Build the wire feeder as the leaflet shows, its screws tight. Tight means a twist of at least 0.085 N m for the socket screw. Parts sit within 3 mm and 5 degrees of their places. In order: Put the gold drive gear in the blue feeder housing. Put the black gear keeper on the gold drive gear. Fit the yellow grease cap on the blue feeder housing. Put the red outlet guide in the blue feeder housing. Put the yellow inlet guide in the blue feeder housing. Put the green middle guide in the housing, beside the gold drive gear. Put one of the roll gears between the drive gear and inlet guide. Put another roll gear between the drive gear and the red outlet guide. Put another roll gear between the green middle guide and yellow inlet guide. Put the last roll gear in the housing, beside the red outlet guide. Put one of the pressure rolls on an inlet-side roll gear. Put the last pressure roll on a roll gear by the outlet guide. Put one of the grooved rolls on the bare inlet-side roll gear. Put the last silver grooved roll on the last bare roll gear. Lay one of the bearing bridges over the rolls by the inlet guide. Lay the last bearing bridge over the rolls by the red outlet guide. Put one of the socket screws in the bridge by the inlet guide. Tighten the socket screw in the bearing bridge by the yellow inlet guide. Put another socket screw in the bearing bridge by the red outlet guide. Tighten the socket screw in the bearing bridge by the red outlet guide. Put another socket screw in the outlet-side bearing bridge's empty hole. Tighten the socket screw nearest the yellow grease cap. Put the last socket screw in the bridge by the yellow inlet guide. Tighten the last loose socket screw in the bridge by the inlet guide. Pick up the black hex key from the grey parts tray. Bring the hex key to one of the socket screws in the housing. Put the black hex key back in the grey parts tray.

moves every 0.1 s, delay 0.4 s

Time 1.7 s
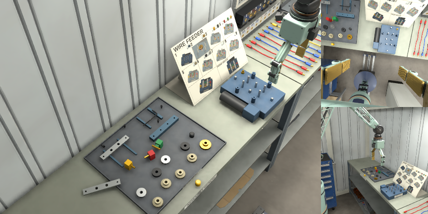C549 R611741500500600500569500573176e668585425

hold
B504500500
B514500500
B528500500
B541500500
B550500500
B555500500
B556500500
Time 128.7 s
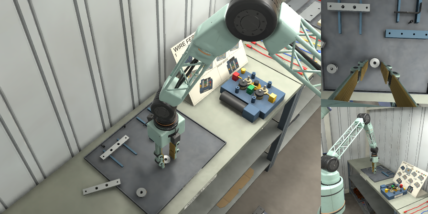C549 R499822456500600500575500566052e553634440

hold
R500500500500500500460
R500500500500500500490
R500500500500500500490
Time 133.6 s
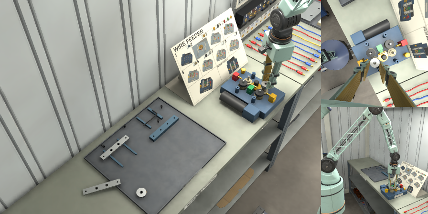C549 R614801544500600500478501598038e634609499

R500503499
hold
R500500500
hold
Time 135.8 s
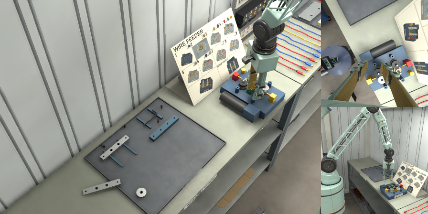C549 R593799525501600501478499598052e619606486

R453505460
R453504460
R453504459
R453505459498501502500
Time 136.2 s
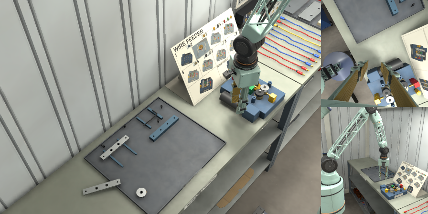C549 R573801507502600501478499598052e603607475

R453505460
R453505460
R453505459
R453505459
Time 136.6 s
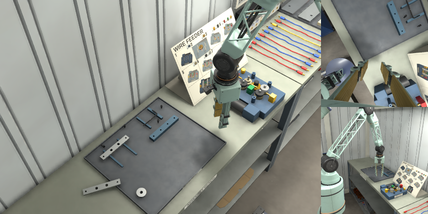C549 R553802489502600501478499598052e590609462

R453505460
R453505460
R452505460
R453505459
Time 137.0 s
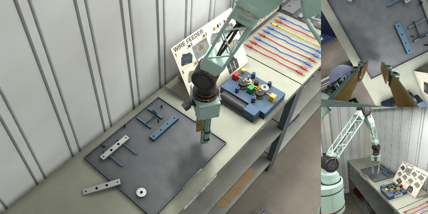C549 R533804472502600501479499598052e577613449

R453505459
R453505460499501502500
R452505460
R453505460
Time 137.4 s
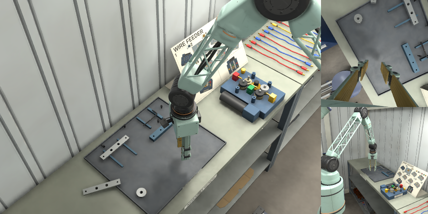C549 R513806454502600501479499598052e566618436

R456505463
R463506468
R474511478
R486517488
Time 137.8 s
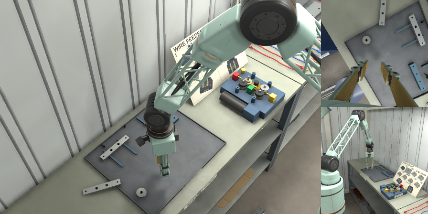C549 R493808436502600501480499598052e556626423

R494515496
R498508499
R500503501
hold
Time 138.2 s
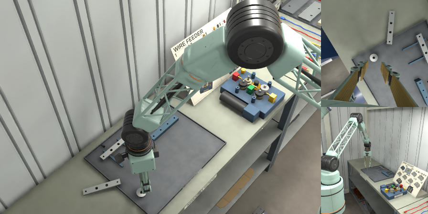C549 R477811422502600501480499598052e548634414

R500500500
hold
R500501500
R500507500
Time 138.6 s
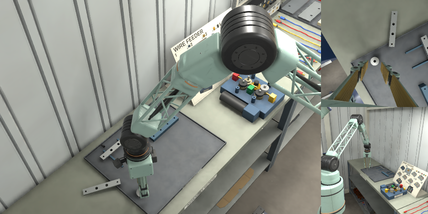C549 R476815421501600500480500598052e546636414

R500514501
R500515501
R500510500
R500506500
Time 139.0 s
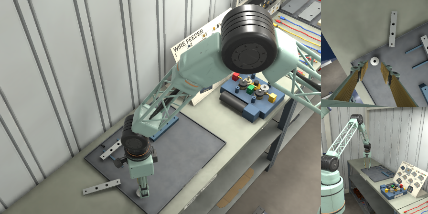C549 R476815421500600500480500598052e546636414

R500504500
hold
hold
R500500500500500500460
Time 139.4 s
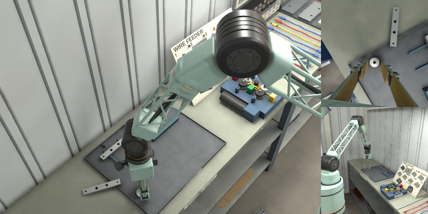C549 R476821421500600500480500598052e544640415

R500500500500500500460
R500500500500500500460
R500500500500500500460
R500500500500500500461
hold
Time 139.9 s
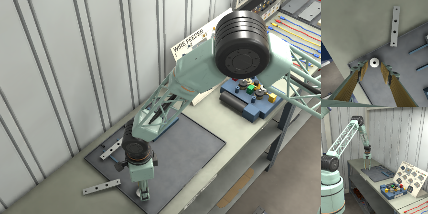C549 R476822421500600500480500598052e543641415

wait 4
R500489501
R503479504500499500500
R516477517500496500500
R528484531500493500500
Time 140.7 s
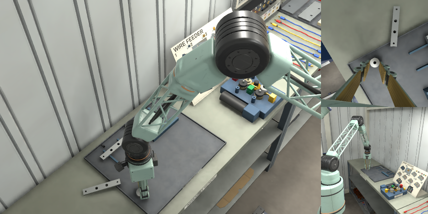C549 R476822421500600500480500598038e543640415

R537489541499491500500
R539491544499490499500
R540493545500490498500
R540493545501490498500
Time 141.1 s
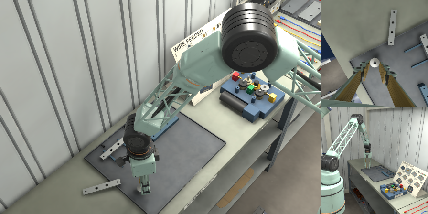C549 R478815424500600501477499597038e548635416

R540494545501490498500
R540493545501489498500
R540493545501489498500
R540493545502490498500
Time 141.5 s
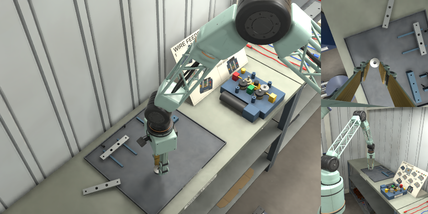C549 R493811441498600499465501594038e557626430

R540494545502490498500
R540494545501490498500
R540493545501490498500
R540493545501490499500
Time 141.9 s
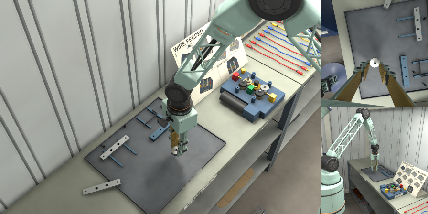C549 R512808464498600498448501585038e567620444

R540494545501489499500
R539493546502489498500
R539493545502490498500
R540493545502490498500
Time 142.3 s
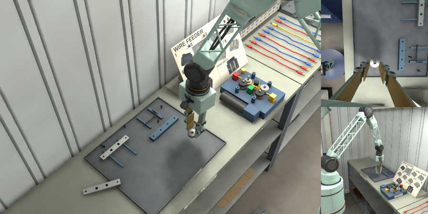C549 R530805484499600499435500576038e578616458

R541494546501490499500
R540494545501490499500
R540494545502490498500
R540493545502490498500
